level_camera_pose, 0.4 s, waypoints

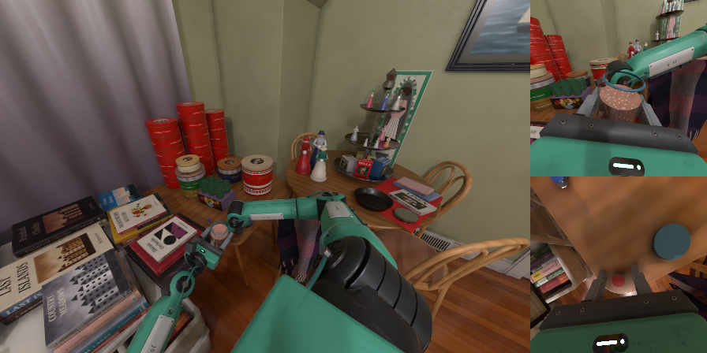R -151 706 604, -17 96 24, 81 0 58, 46. L -161 516 457, 39 0 92, 88 28 -37, 65. Camera 722, 0 52 86, 100 0 0
R462677401483596524581500558046 L460629364539500592588528463065

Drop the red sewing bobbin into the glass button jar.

R464677399 L460629364539500592588528463055
